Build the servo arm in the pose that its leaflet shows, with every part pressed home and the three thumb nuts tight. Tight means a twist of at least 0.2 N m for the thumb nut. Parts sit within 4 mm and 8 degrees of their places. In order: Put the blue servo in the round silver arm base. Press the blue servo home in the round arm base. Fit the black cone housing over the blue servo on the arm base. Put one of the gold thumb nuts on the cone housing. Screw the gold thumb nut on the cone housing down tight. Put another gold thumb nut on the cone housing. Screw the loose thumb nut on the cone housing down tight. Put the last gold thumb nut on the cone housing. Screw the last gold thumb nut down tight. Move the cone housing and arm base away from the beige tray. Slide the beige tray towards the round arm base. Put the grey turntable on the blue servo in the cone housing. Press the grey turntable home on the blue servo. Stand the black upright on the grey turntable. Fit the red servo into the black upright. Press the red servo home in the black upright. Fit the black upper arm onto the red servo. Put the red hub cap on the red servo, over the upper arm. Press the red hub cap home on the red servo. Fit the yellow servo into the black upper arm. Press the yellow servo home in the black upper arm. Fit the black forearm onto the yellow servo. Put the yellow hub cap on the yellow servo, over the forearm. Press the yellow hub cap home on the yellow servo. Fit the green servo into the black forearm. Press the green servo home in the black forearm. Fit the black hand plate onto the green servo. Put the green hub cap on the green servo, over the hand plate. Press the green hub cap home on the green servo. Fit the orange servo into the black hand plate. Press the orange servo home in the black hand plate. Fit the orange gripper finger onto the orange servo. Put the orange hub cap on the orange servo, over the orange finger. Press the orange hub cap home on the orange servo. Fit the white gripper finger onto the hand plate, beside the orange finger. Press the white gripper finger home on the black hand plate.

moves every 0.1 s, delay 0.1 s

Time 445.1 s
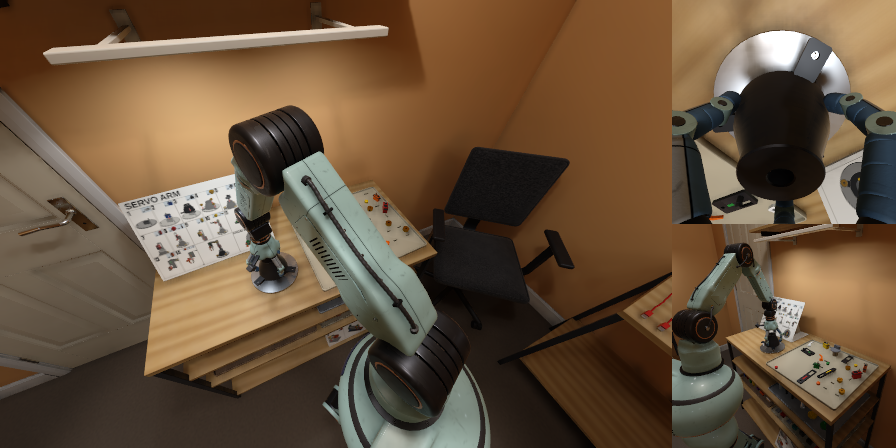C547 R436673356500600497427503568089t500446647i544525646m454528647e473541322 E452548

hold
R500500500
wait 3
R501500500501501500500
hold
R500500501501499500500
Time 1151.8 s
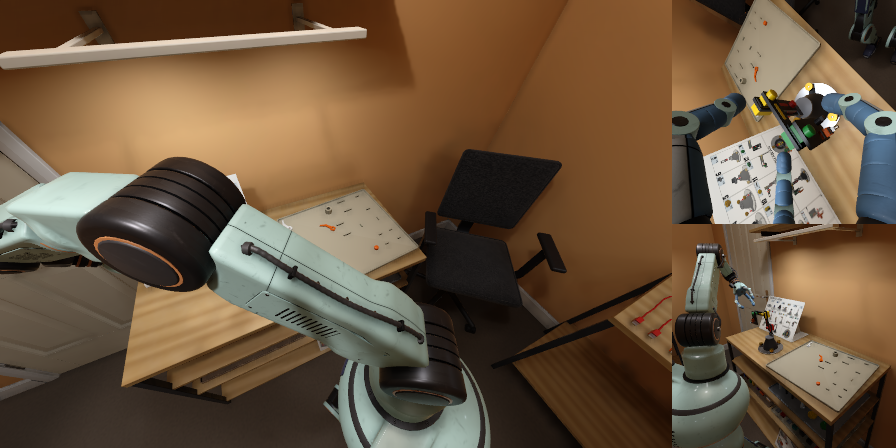C547 R411607323562569538444573460083t500450647i543525647m457525647e454539287 E452548

R499502505502515508500
R498502505501515508500
R498501505501515508500
R497501505502515507500
R497500505502516507500
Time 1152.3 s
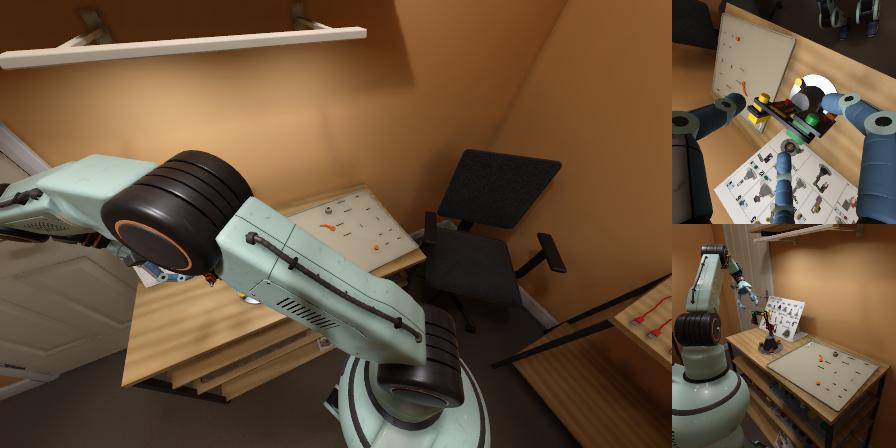C547 R410608326560577523425563482083t500450647i543525647m457525647e455540292 E452548

R497500505502516507500
R497500506502516507500
R497500506501516506500
R496499506501516506500
R496498506502516506500
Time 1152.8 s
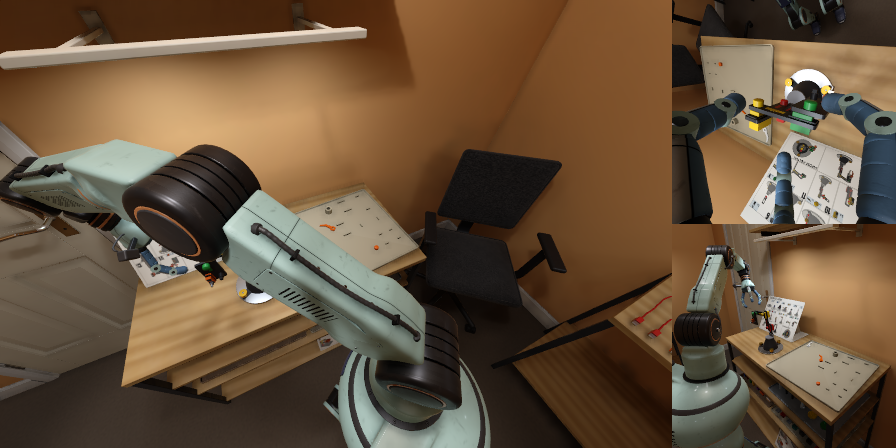C547 R408609328554584508416554509083t500450647i543525647m457525647e455542297 E452548

R495498506502516506500
R495498506501516506500
R496497507500517506500
R496496507500517505500
R495496508501517505500
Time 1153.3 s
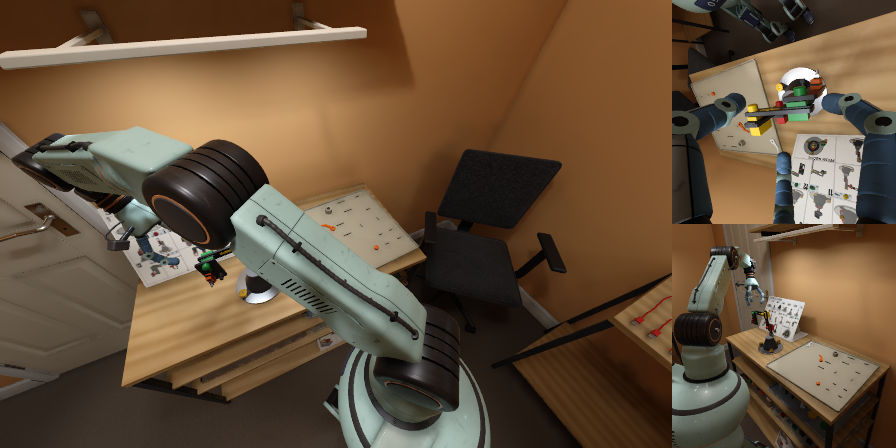C547 R405608331545589495418544537083t500450647i543525647m457525647e457543302 E452548

R495496508501517505500
R495496508500517505500
R495495508500517504500
R495495508500517504500
R494494508499517504500
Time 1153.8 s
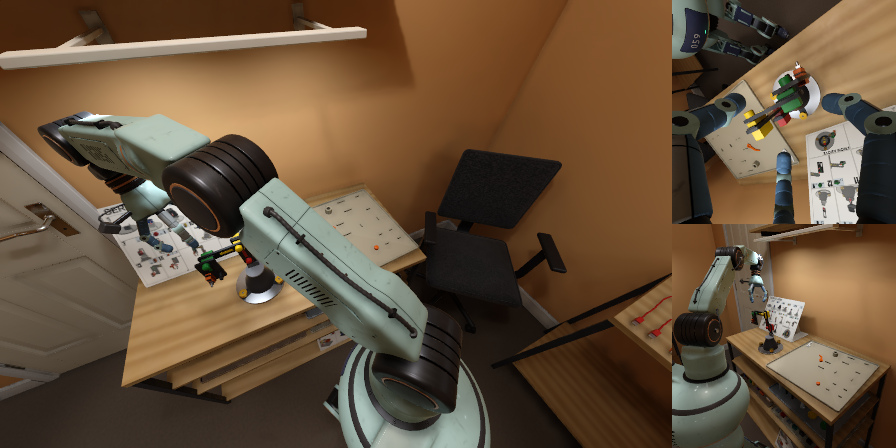C547 R402605335534592483431537562083t500450647i543525647m457525647e458544307 E452548

R495494508499516504500
R497500506499515503500
R499507503499512503500
R502519498500508502500
R505530493500505501500
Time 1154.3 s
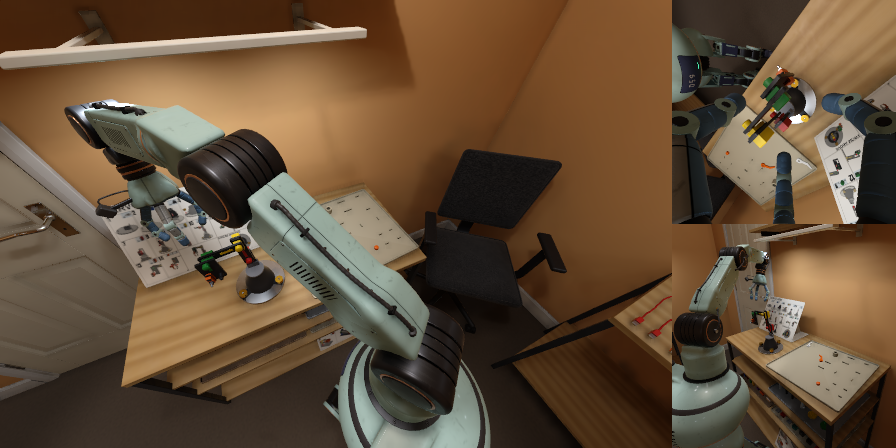C547 R400605338522594473449534579083t500450647i543525647m457525647e461543311 E452548

R507538490
R509542488
R508538489
R506529491
R504519494
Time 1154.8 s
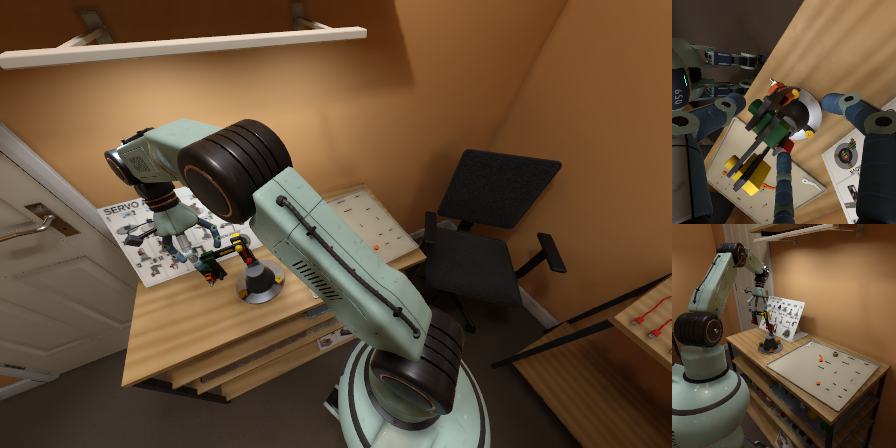C547 R403625333520594472453534581083t500450647i543525647m457525647e463540309 E452548

R502510497
R501504499
hold
hold
R500502499
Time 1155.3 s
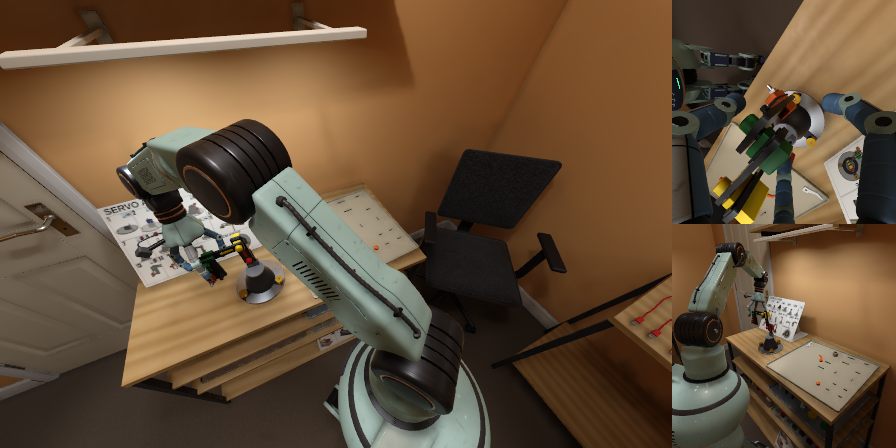C547 R405630331520594472453534581083t500450647i543525647m457525647e463540309 E452548

R501505497
R502508496
R502510495
R502511495
R502512496
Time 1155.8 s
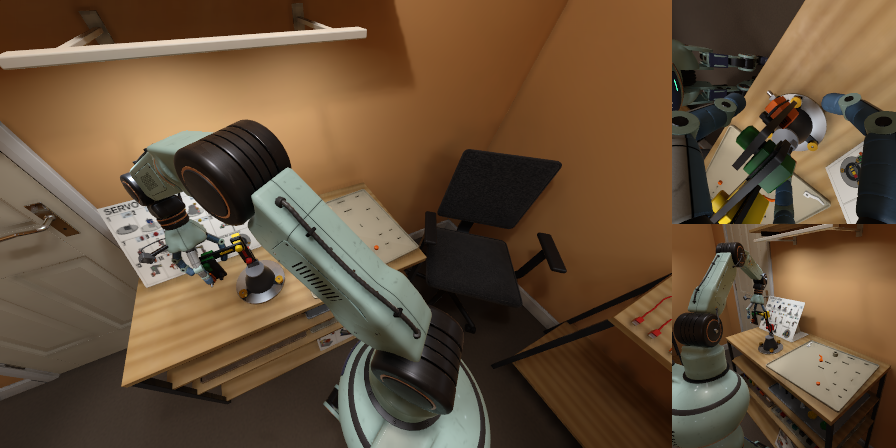C547 R405634329520594472453534581083t500450647i543525647m457525647e463540308 E452548

R502509497
R502507498
hold
hold
hold
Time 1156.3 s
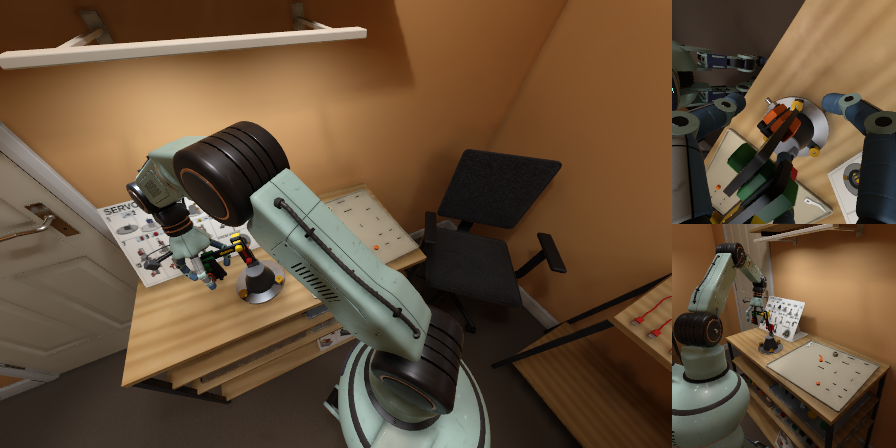C547 R406638328520594472453534581083t500450647i543525647m457525647e462540308 E452548

Rt500505500i496497500m504497500
hold
Rt500505500i496498500m504498500
Rt500505500i496498500m505498500
Rt500505500i496498500m505498500
Rt500505500i496498500m504497500
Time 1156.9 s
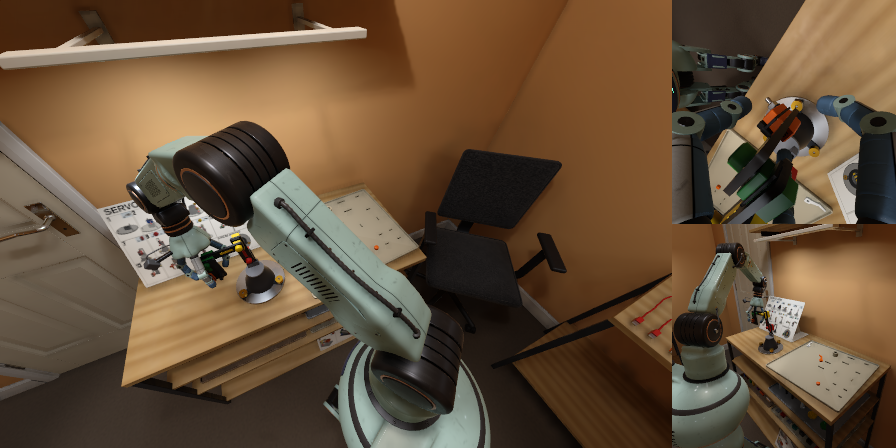C547 R406638328520594472453534581071t500457647i538522647m463522647e462540308 E452548

Rt500505500i496498500m504497500
Rt500505500i496497500m505497500
Rt500505500i496497500m505497500
Rt500505500i495497500m505497500
Rt500505500i495498500m505497500
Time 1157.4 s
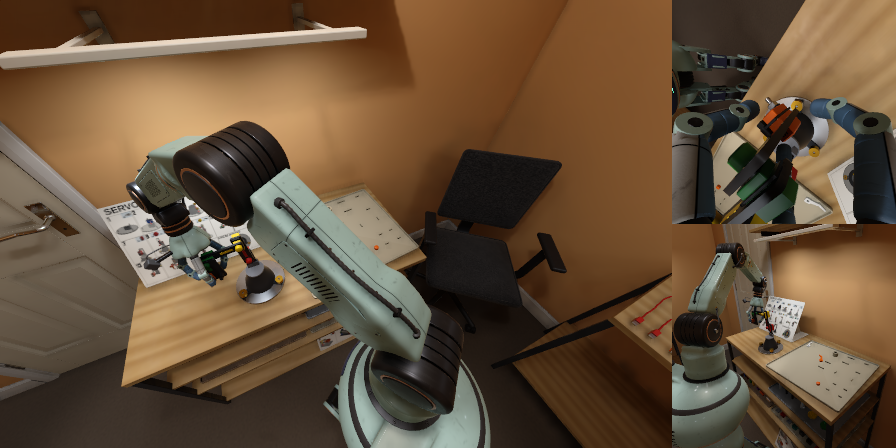C547 R406638328520594472453534581055t500465647i532518647m469517647e462540308 E452548

Rt500505500i495498500m505497500
Rt500505500i495498500m505497500
Rt500505500i496497500m505497500
Rt500505500i496497500m505497500
Rt500505500i496497500m505497500
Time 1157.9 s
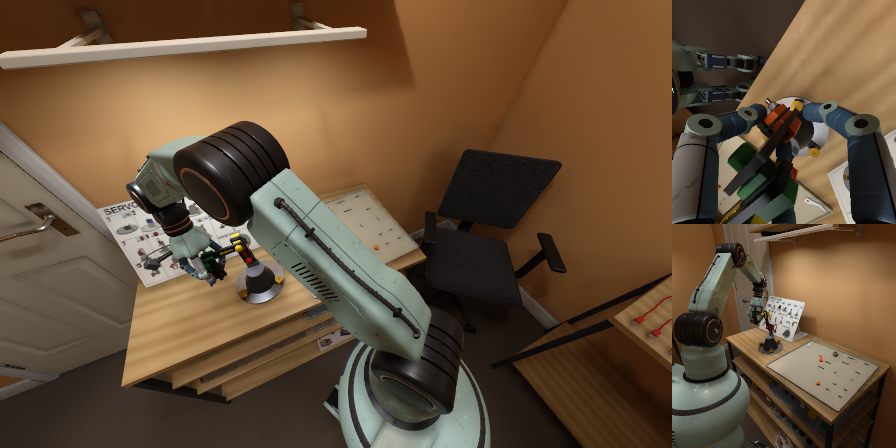C547 R406638328520594472453534581039t500473647i525515647m477513647e462540308 E452548

Rt500505500i495497500m505497500
Rt500505500i495498500m505497500
Rt500505500i495497500m505497500
Rt500500499i495497500m505497500
Rt500504498i495497498m505497497
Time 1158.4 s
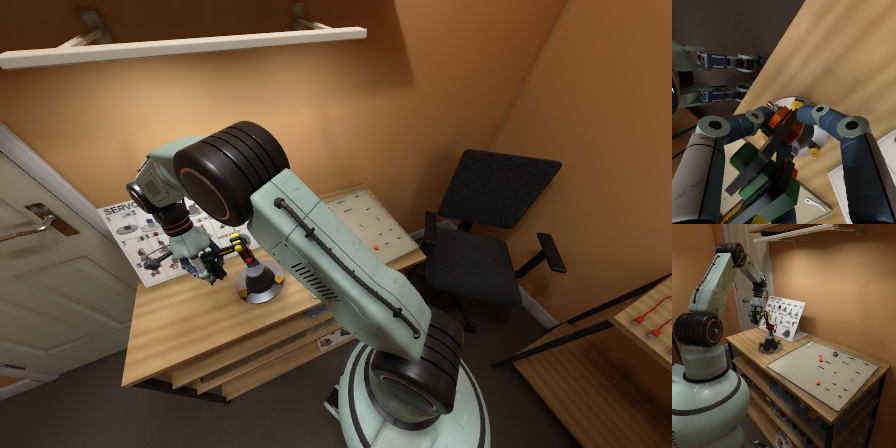C547 R406638328520594472453534581026t500479647i520511647m483510648e462540308 E452548

Rt500514493i484491491m516490490
Rt500525487i473484481m526484481
Rt500531481i467480473m530480474
Rt500526485i474483480m523482481
Rt500526485i473482480m523481481
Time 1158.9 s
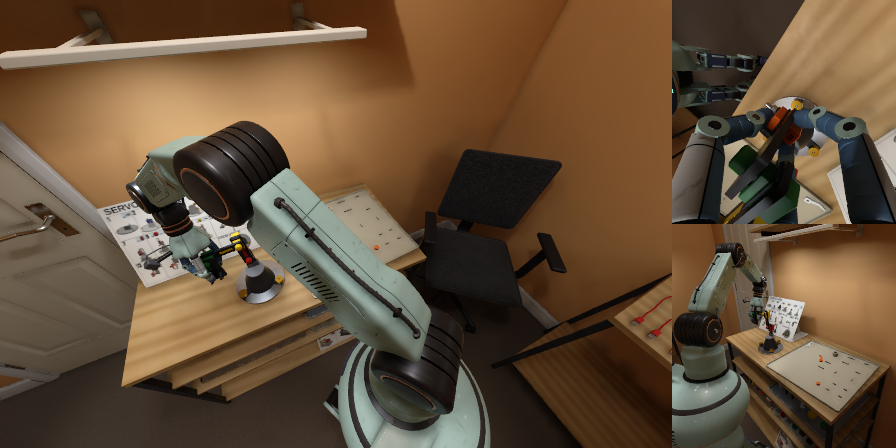C547 R406638328520594473453533582018t500481646i515510645m490509644e462540308 E452548

Rt500526485i473482479m523480480
Rt500527485i472481479
Rt500527484i472481478m523479479
Rt500528483i471480477m524478478
Rt500528483i471480476
Rt500529483
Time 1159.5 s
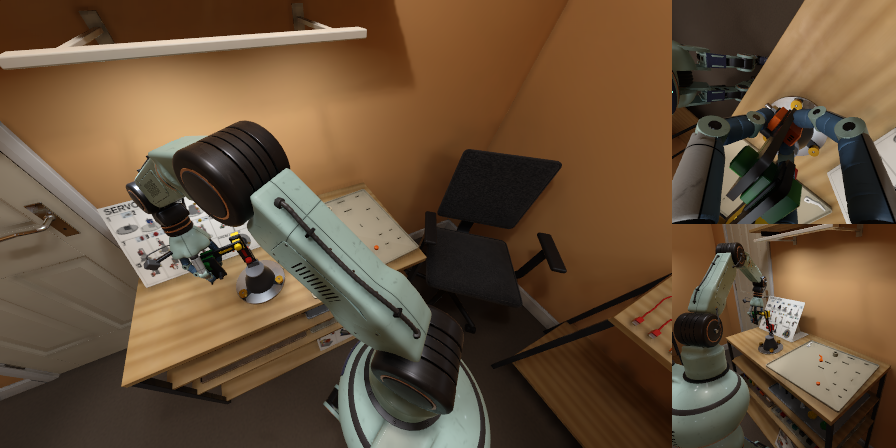C547 R406638328519594473453533582018t500481646i515510645m490509644e462540308 E452548

Rt500515493i484489490m514488491
Rt500499500i499500500m501500500
Rt500498500i502501500m498501500
Rt500496500i503502500m496502500
R500500500500500499500t500490500i509505500m487507501
Rt500477500i522512500m474514501
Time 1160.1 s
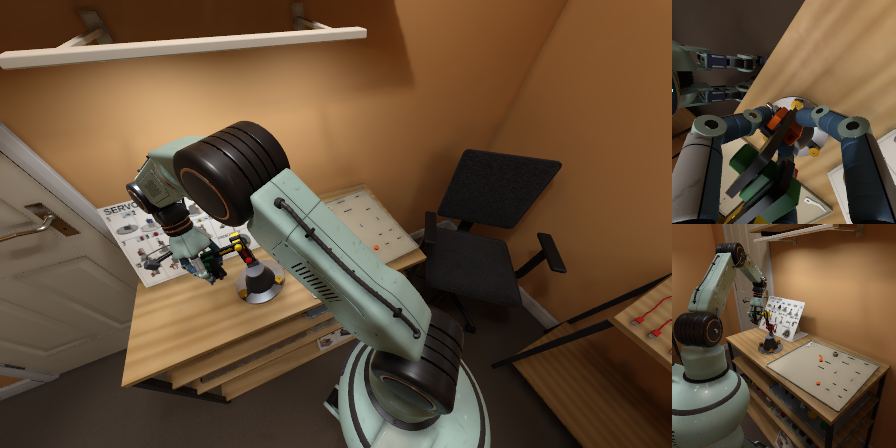C547 R406638328520594473453534582026t500477646i518512645m486510645e462540308 E452548

Rt500477500i523512500m474513501
Ri516508500
Rm491504500
Ri503501501
hold
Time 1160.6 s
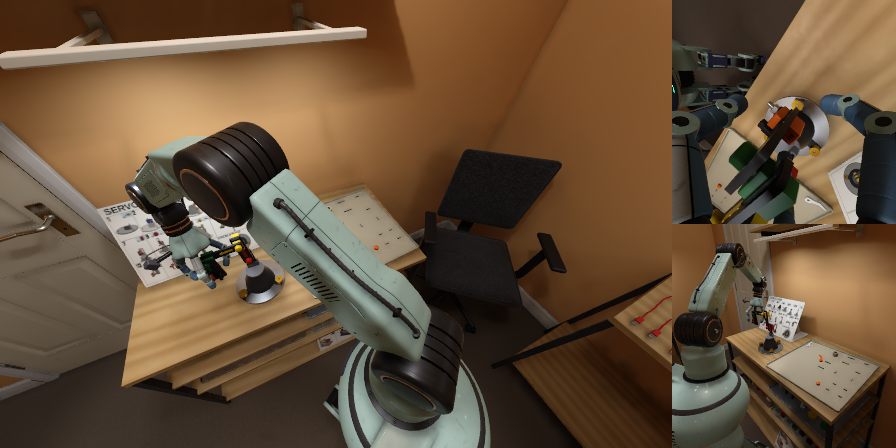C547 R406638328520594473453534582081t500452646i542524646m458525646e462540308 E452548

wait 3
R499498501
R498494502
R496484505
R494473508
R493463511
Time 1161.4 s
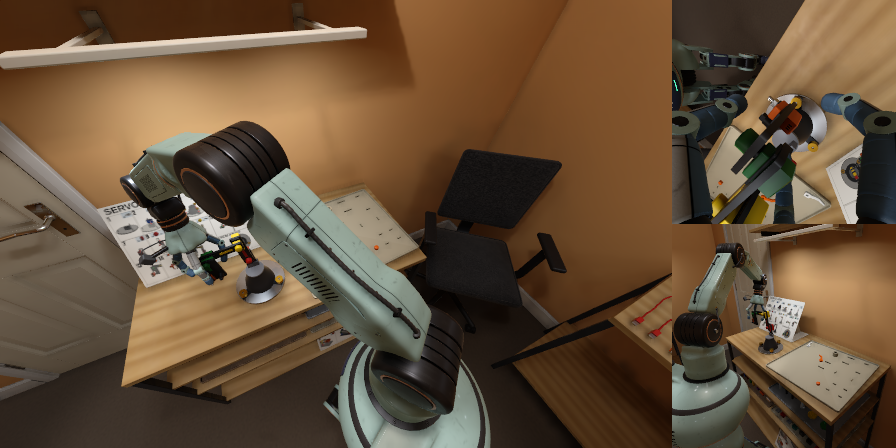C547 R405633330520594473453534582081t500452646i543524647m458525646e462540308 E452548

R492458513
R492464511
R494474507
R497487503
hold
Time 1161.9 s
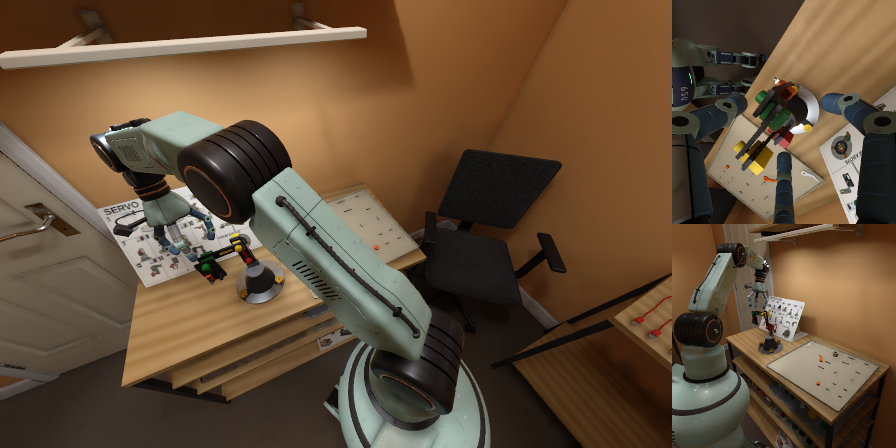C547 R401615335520594473453534582081t500452646i543524647m458525646e463540309 E452548

hold
R503499505500501500500t500506501i495497500m505497501
R507498511501503500500t500512501i490494500m510494501
R514497519502506499500t500512500i490494500m510494500
R521495526504509499500t500513500i489494500m511493500
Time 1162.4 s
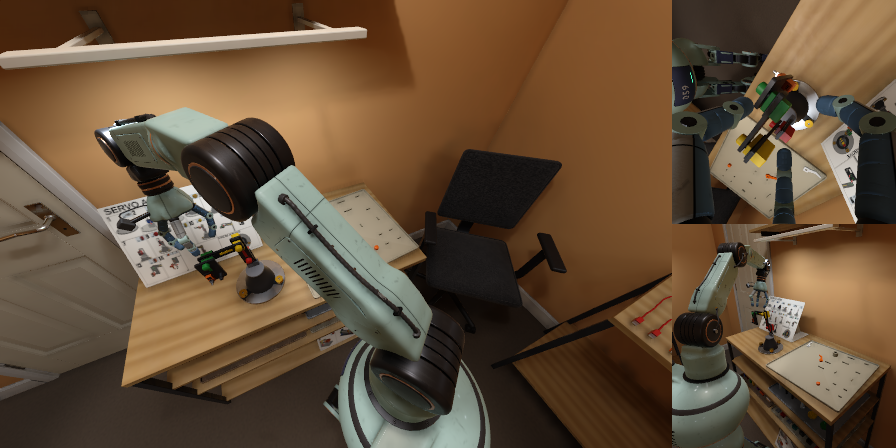C547 R403614338520594473456533583066t500460647i536521647m464521647e464540310 E452548

R526494533505512499500t500513500i489494500m511493500
R529493538505513499500t500502500i495497500m504497500
R530495538505513499500t500509497i488493496m512493496
R530499536505513499500t500503500i495498500m504498500
R530505533505513499500t500510497i489494496m511494496
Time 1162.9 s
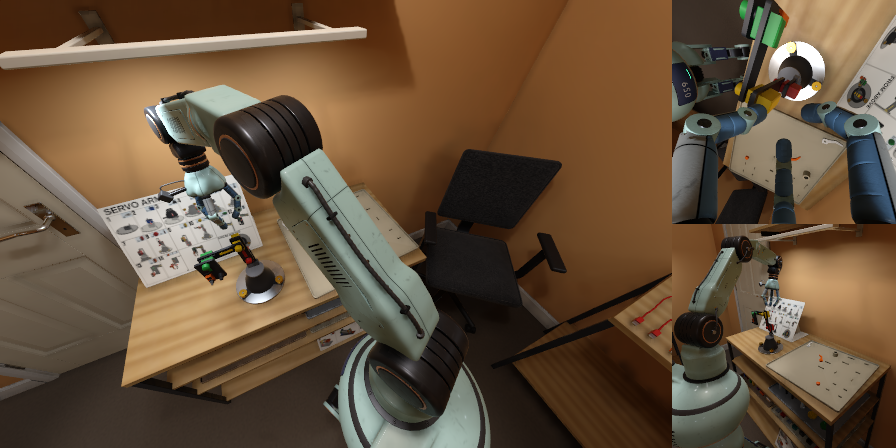C547 R418611357515596477477526594034t500475645i522512645m478512645e472535315 E452548

R531512530505513499500t500499501i501501501m499501501
R533518527505513499500
R534522524505513499500i504502502
R534524524505514499500m498501501
R534524524505513499500
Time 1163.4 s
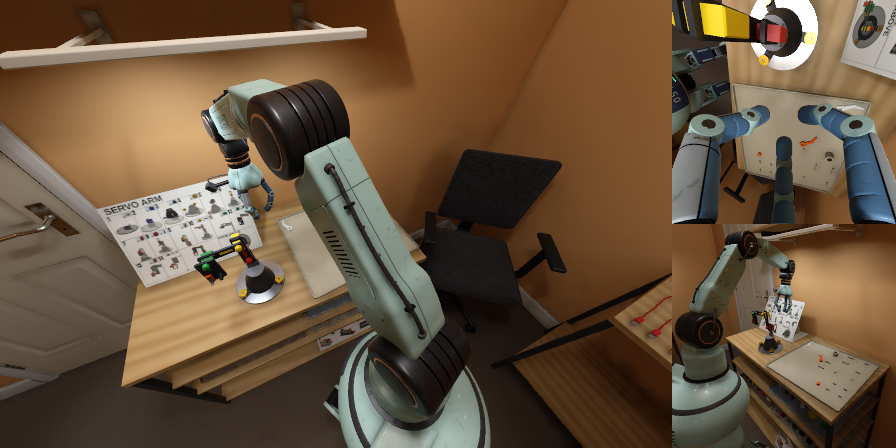C547 R436620372512598482502518598033t500475646i521512646m479512646e481532320 E452548

R535526525505513500500
R535526525505514500500
R535525524504514500500
R535525524504514500500
R535525524505514500500
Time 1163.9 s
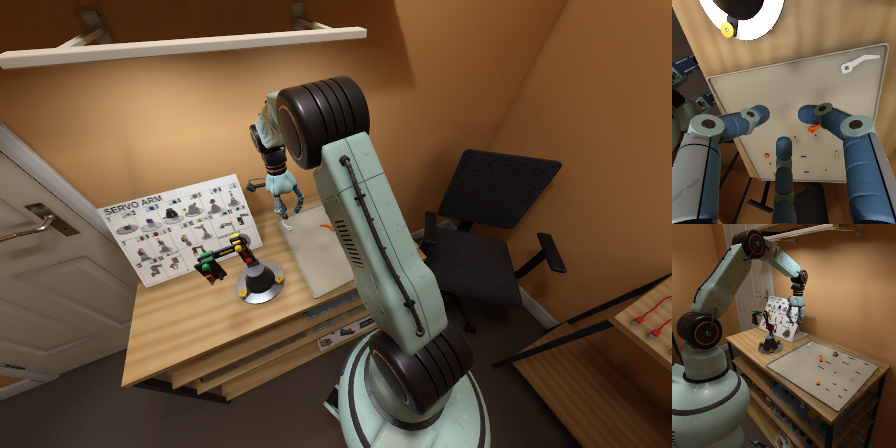C547 R455634386508599487528510595034t500475646i522512646m478513646e488533327 E452548

R534525524505513501500
R534525524504513501500
R535525525504514501500
R535524525504514501500
R534525524504514501500
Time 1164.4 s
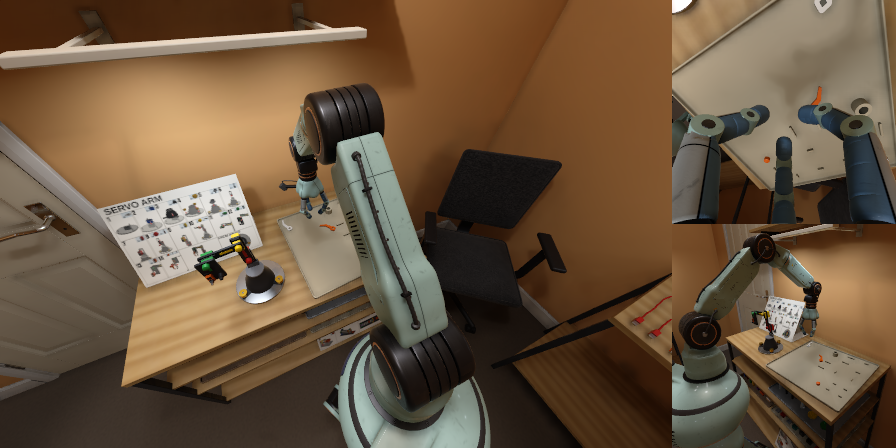C547 R474648399504600492552505585034t500475646i522512646m478513646e496537335 E452548

R531528521504514501500
R525530518504513501500
R517531512503512501500
R511530507503511501500
R505523503502507501500
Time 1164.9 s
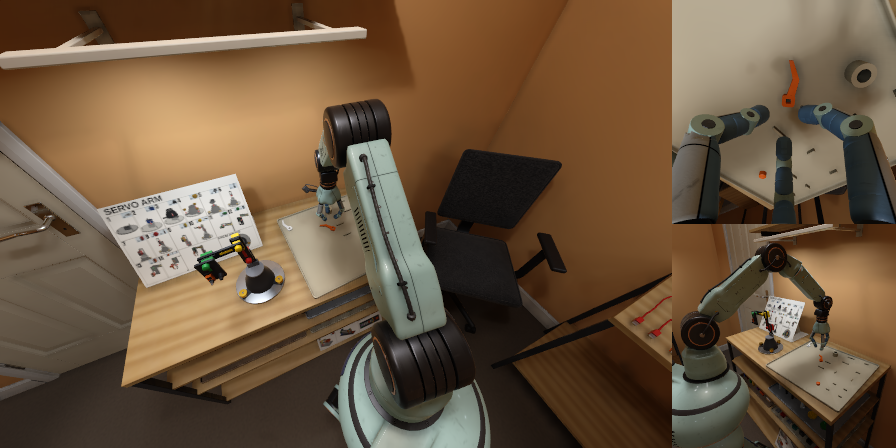C547 R487664409500600497572502570034t500475646i522512646m478513646e502545344 E452548

R501514500501504501500
R500507500501502500500
R500502500
hold
hold
R501504500
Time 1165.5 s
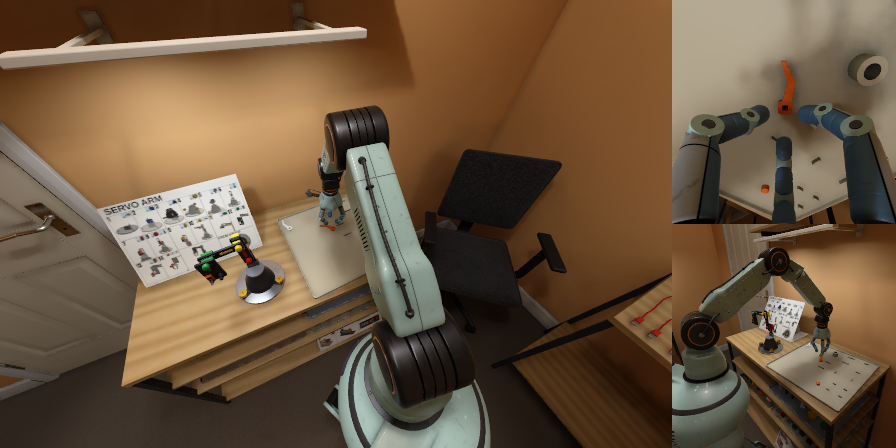C547 R488670409500600499575501566034t500475646i522512646m478513646e502549347 E452548

R501509500
R502514499
R503518499
R502518500501499500500
R501516500
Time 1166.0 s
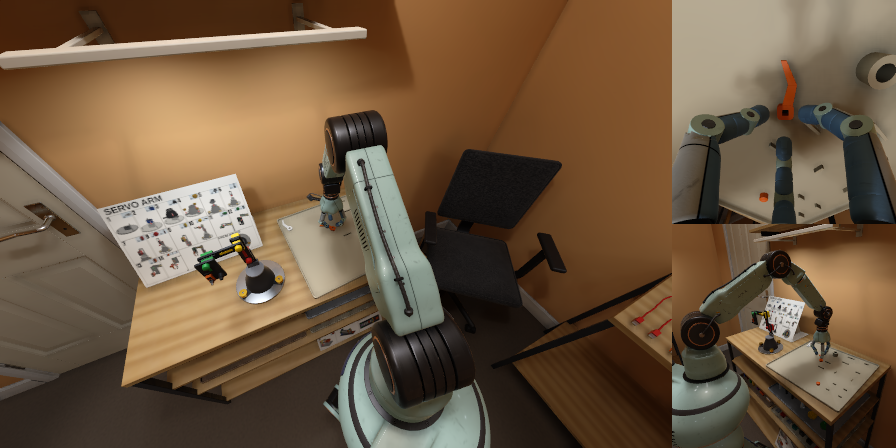C547 R489676409500600499575501566034t500475646i522512646m478513646e502552349 E452548

R501512500
R500507500
hold
R500501500
hold
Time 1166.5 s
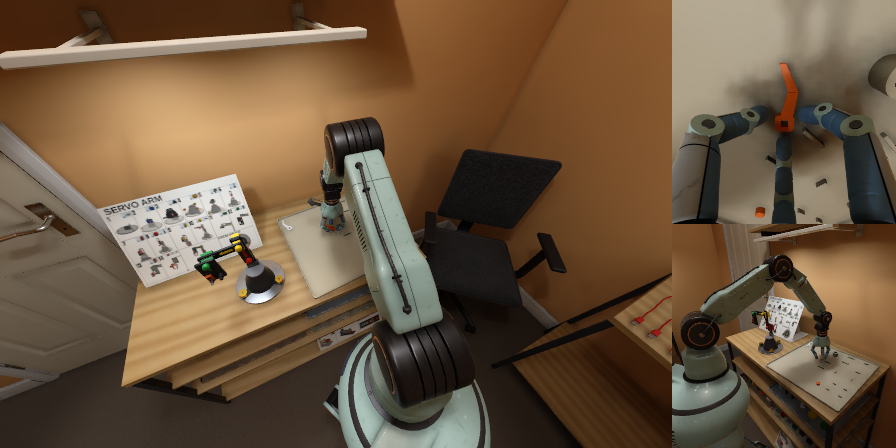C547 R489681409500600500575500566034t500475646i522512646m478513646e502555351 E452548

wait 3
R500501500
R500502500
R500502500
R500502500
hold
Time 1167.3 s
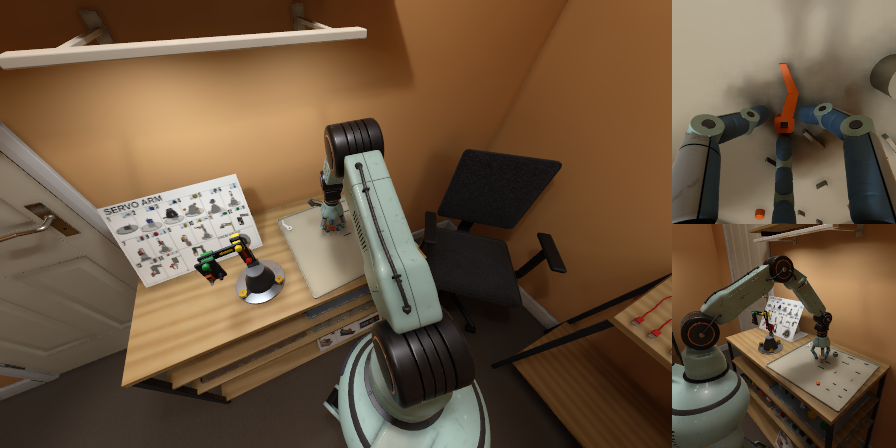C547 R490682409500600500575500566034t500475646i522512646m478513646e502556351 E452548

R500500500
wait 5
Rt500502500i499499500m501499500
Rt500505500i496498500m504498500
R500501500
Rt500505500i496498500m504498500
Rt500504500i496498500m504498500
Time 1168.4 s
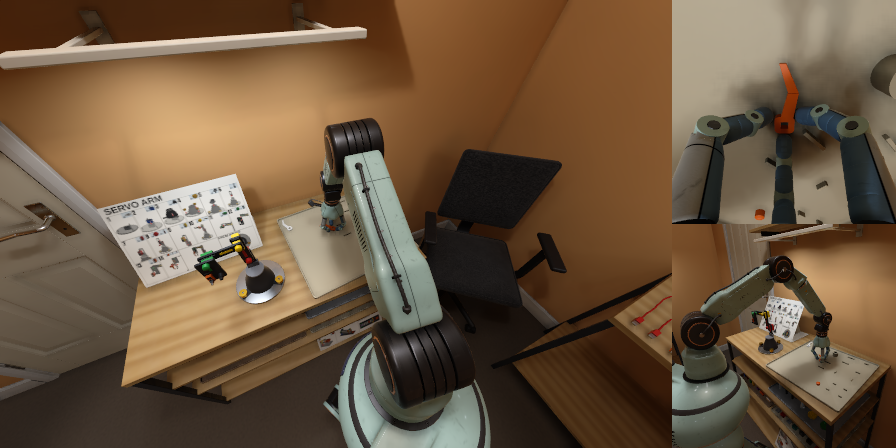C547 R490682409500600500575500566026t500479646i518511646m482511646e502556351 E452548

Rt500504500i496498500m504498500
Rt500500501i500499500m504498500
Rt500502499i497498498m503498498
Rt500505497i493496496m506496496
hold
Rt500506498m506497498
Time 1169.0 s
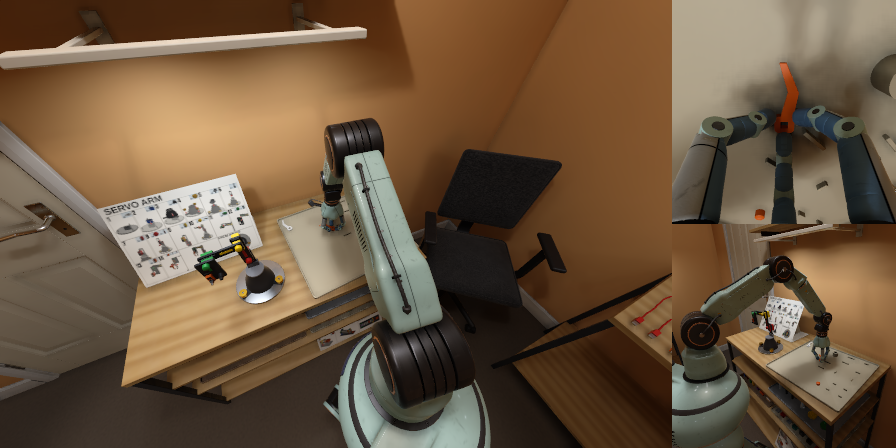C547 R490682409500600500575500566019t500482646i516509646m485509646e502556351 E452548

Rt500504499i495497498m504498499
Rt500505498i494496498m505497498
hold
R500499500
R500498500
R500493500t500503499
R500487500t500501500
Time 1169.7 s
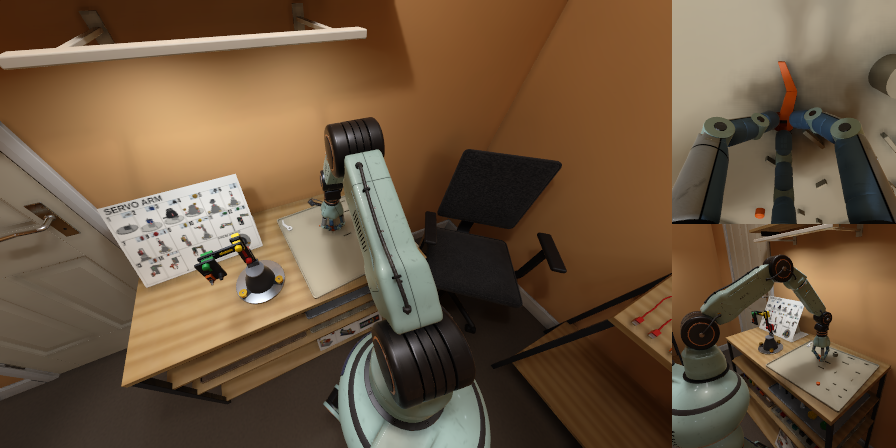C547 R490681409500600500575500566012t500486645i513507645m487507645e502556351 E452548

R502481497
R504477492
R507474484
R511475475
R514477466t500502499i496498498m503499499
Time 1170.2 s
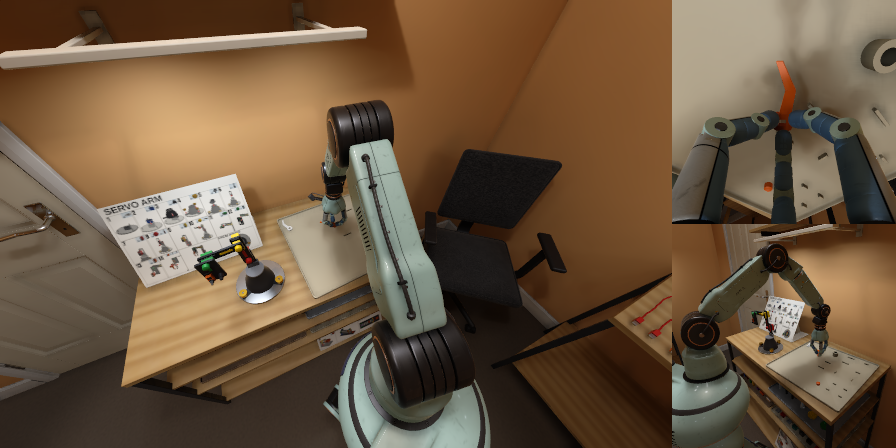C547 R492669404500600500575500566012t500486645i513507645m487507645e503546345 E452548

R517478460t500503499i495498498m504498498
R517479458m505498498
R514482458497499499500
R510489459495497497500
R504497461494495495500
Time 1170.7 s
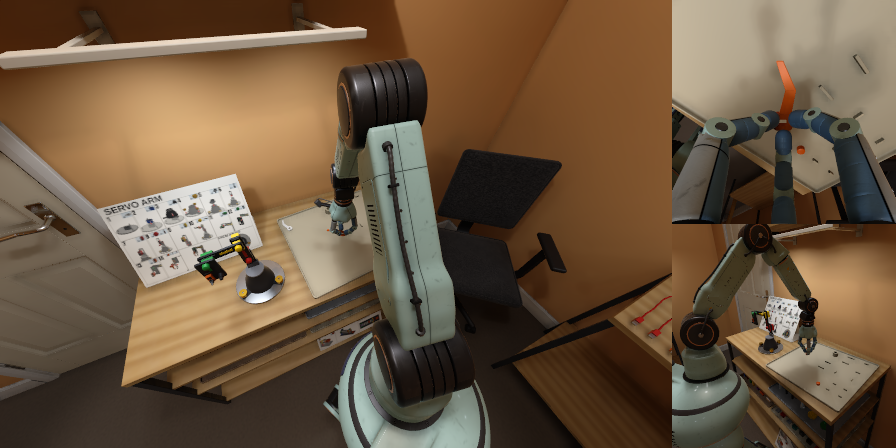C547 R500658382500600499574501567012t500486645i513507645m488507645e508529331 E452548

R498504463491493493500
R493509463489491491500
R492511465489490490500
R494510468490490490500
R497508469491490490500
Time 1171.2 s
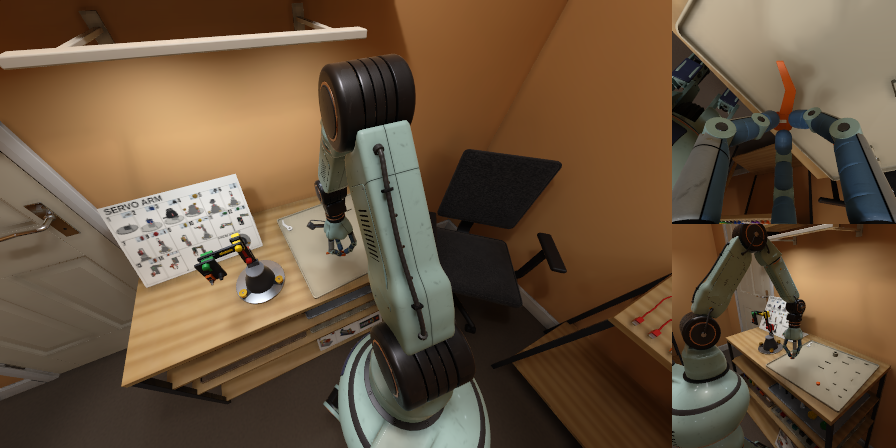C547 R499661362517597484563502578012t500486645i513507645m488507645e502527327 E452548

R499506470492489489500
R500505472492489488500
R501504474493489488500
R503502476494489488500
R504500479496490488500
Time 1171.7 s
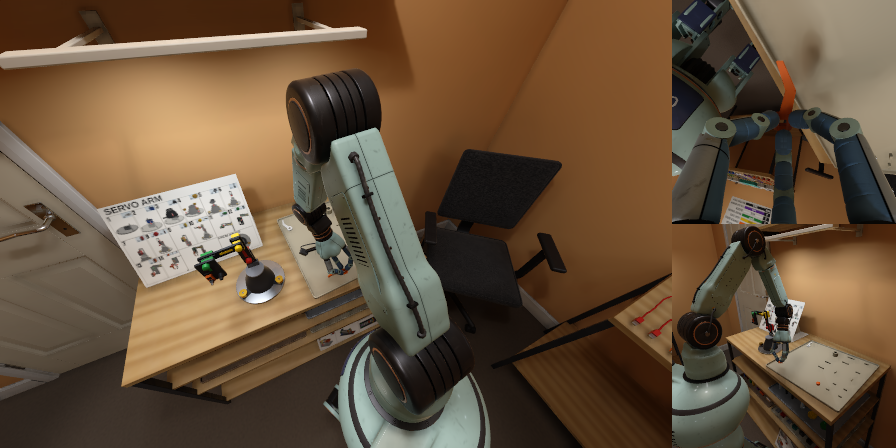C547 R499664346541588477546502589012t500486645i513507645m488507645e492531326 E452548

R504499482497489487500
R505498485497489487500
R505497487498488487500
R504496489499488488500
R504495491500488488500
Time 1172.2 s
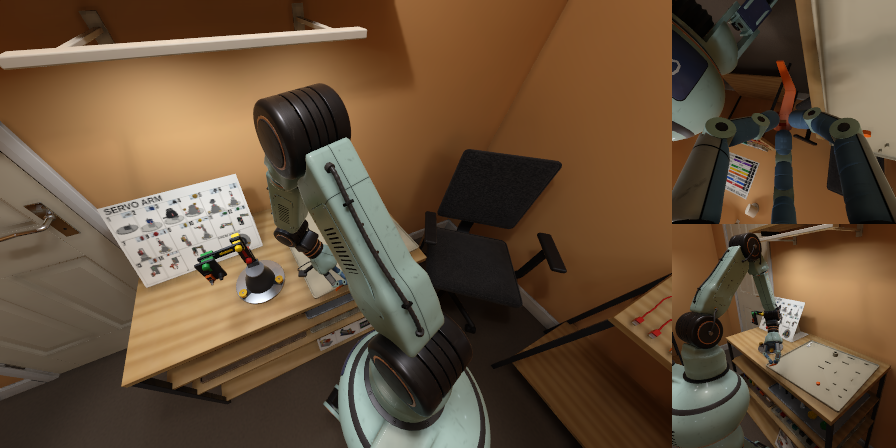C547 R503662337565574484526498597012t500486645i513507645m488507645e482534323 E452548

R503494493501487488500
R502493495502487488500
R501493497503487489500
R500493499503487490500
R498493500504486490500
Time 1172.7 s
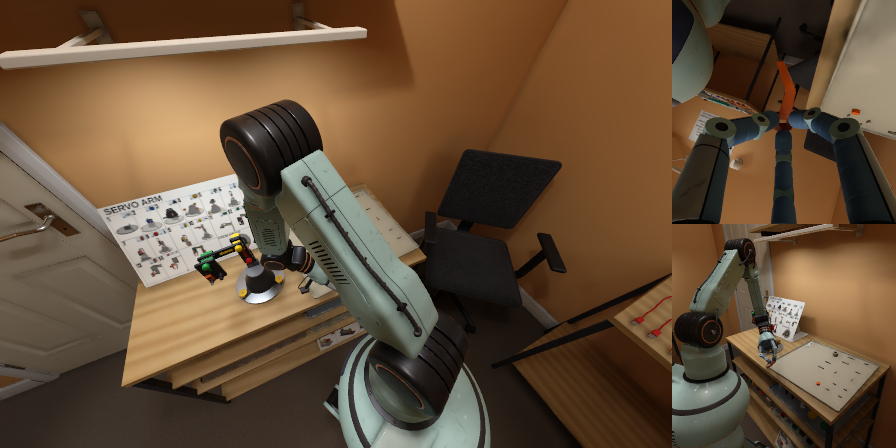C547 R505658335581559504500492600012t500486645i513507645m488507645e472537318 E452548

R496492501505486490500
R495492502505486491500
R493492503505486492500
R492492503506486493500
R490492503506486493500
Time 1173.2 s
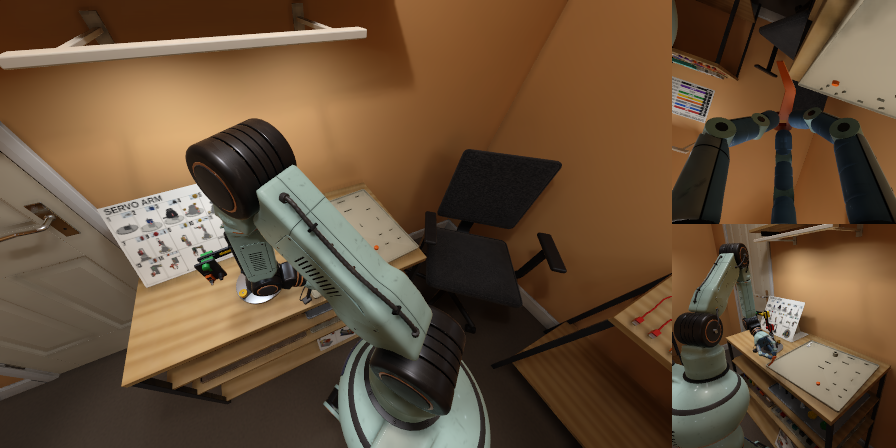C547 R502653337585543532472485595012t500486645i513507645m488507645e464541312 E452548

R488492503506485494500
R486492503506485495500
R485492503507485495500
R484493502507484496500
R482493501507484496500
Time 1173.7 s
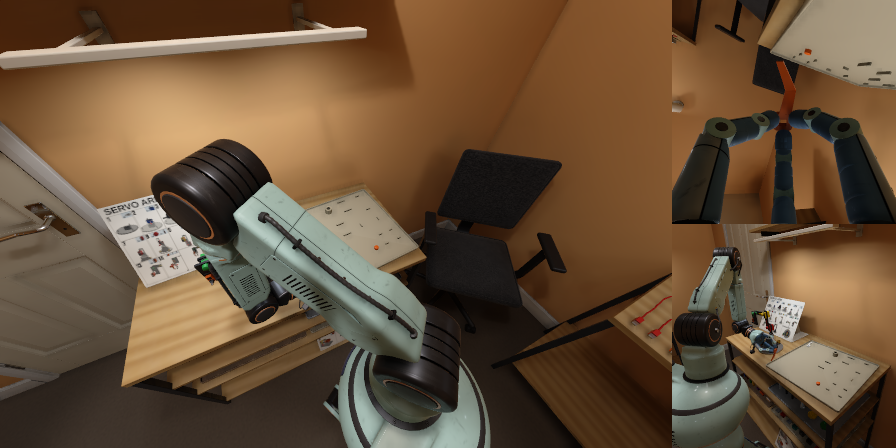C547 R494648340575529559445479581012t500486645i513507645m488507645e457544304 E452548

R480493500507484497500
R478494499506484498500
R478494498506484499500
R477494498507483499500
R476495496506484500500
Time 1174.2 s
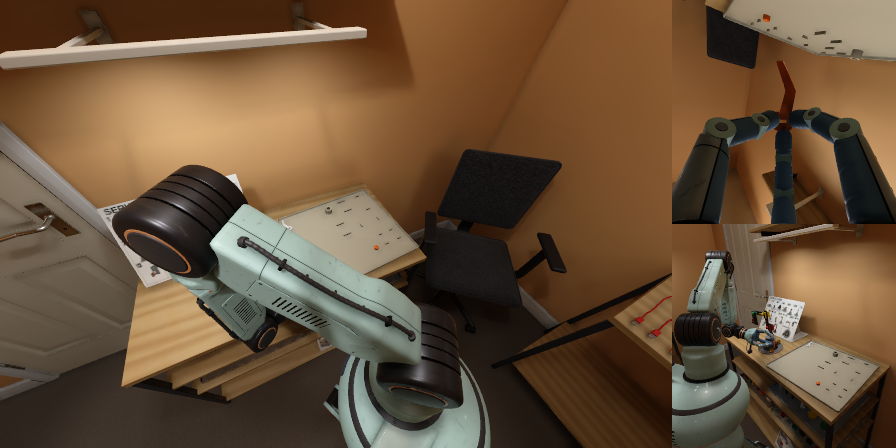C547 R482644341554517582422473557012t500486645i513507645m488507645e451546294 E452548

R476495495505484500500
R475495493505483501500
R474495491505483502500
R474496488505483502500
R474496487505483502500
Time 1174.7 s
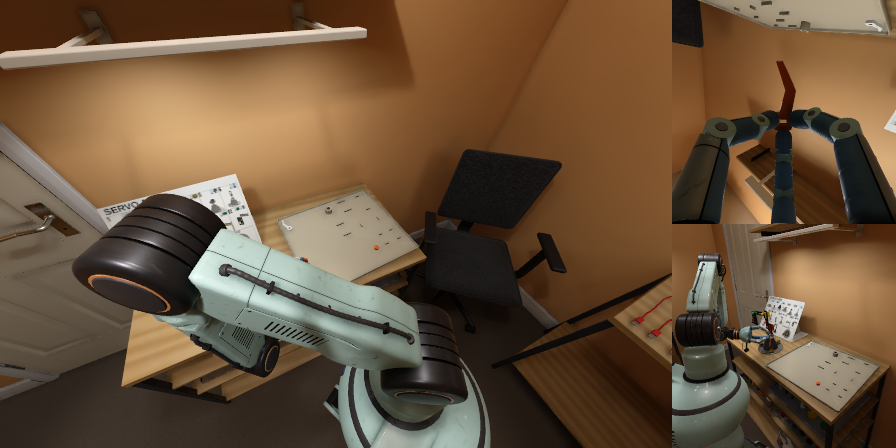C547 R467641337526509596410467528012t500486645i513507645m488507645e447549284 E452548

R473497486504483503500
R473497485504483503500
R474497483503483503500
R476497480502483504500
R476498478502483504500
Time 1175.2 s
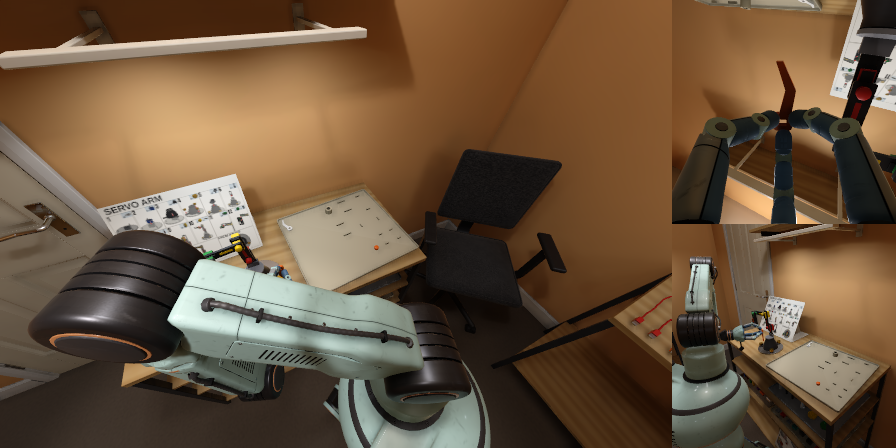C547 R452639329494503600408461495012t500486645i513507645m488507645e444552274 E452548

R476498477502483504500
R475499477501484504500
R473500478501485504500
R467501481501488503500
R462503485501492502500
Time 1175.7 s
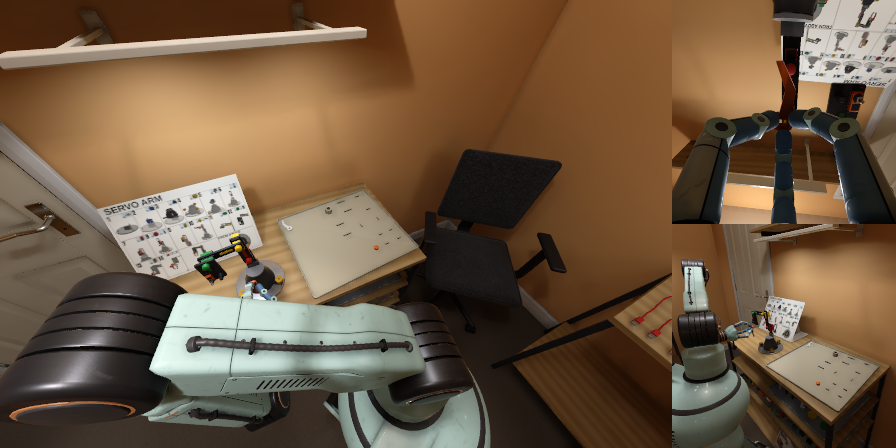C547 R436639316465499594417455468012t500486645i513507645m488507645e443554263 E452548

R459505489501495501500
R458506494
R464504499
R472503503
R483502505
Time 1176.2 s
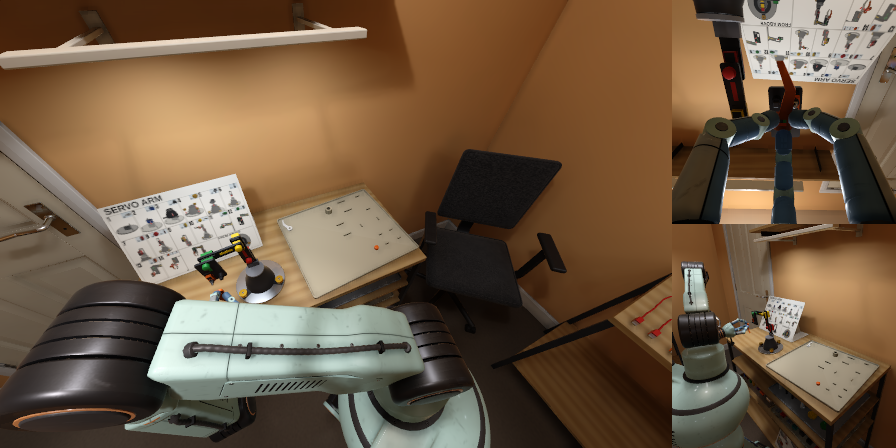C547 R415641313460497592419454463012t500486645i513507645m488507645e442556262 E452548

R492501506
R497500504
hold
hold
R499500503
R497500505500499501500
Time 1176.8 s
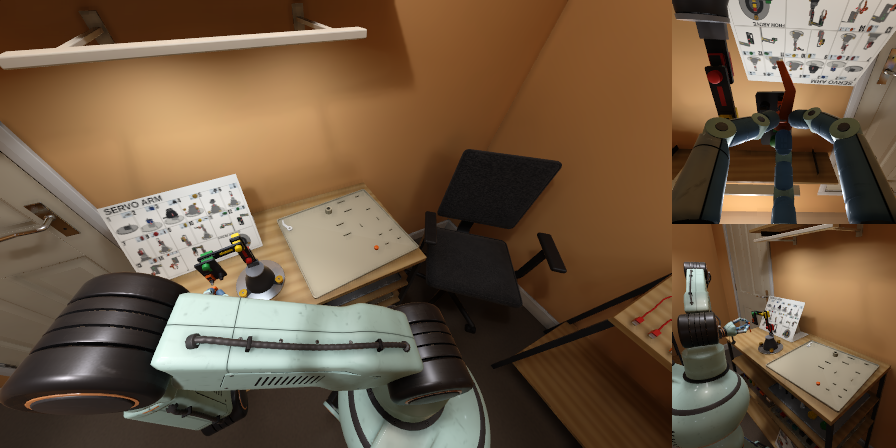C547 R412641315460497591419454463012t500486645i513507645m488507645e442557265 E452548

R497499505
R497499505500500501500
hold
hold
hold
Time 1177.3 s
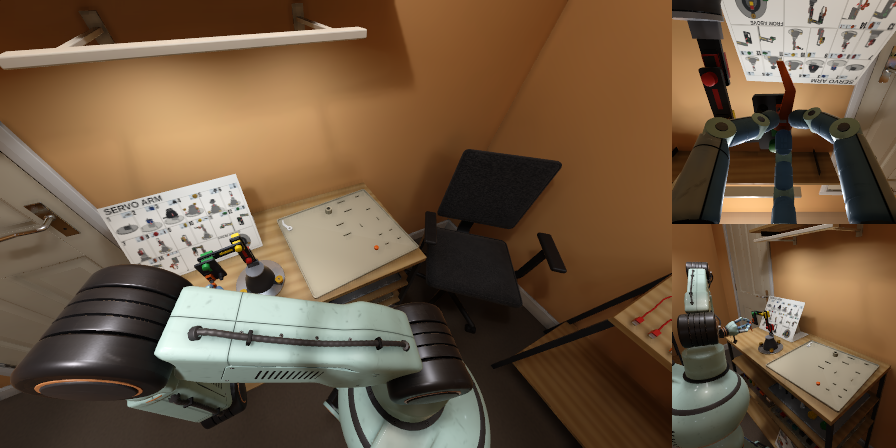C547 R410641317459497591420453463012t500486645i513507645m488507645e441557267 E452548

hold
R500500501501501499500
R499500502
R499500502
R499500503
R498500504
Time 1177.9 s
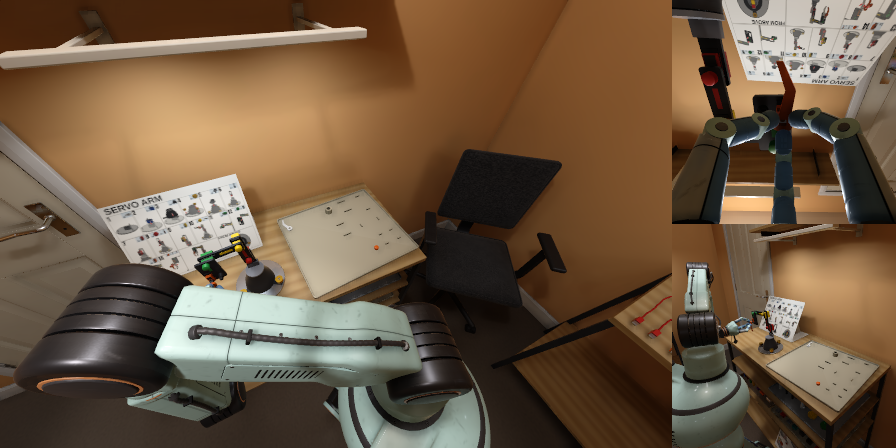C547 R410641318460496592419454463012t500486645i513507645m488507645e441557267 E452548

R498499503
R499499502
hold
R500500501
R499500502
